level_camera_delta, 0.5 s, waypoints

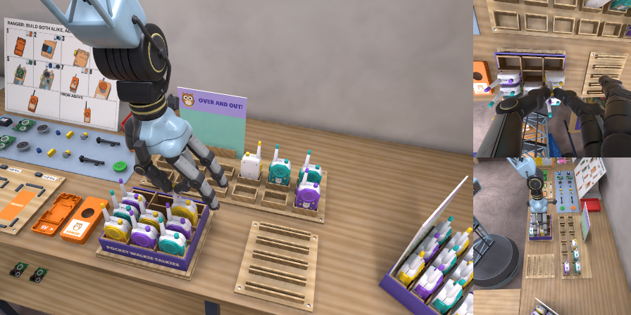R -115 489 453, 12 99 -3, 96 -12 -25, 1, tips 0 -14 174, 30 95 176, 0 10 177, -30 95 176. Camera 650, 2 67 74, 100 -3 0

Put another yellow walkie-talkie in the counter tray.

R501518500500500500499t500526486i500500500m500461476r500500500
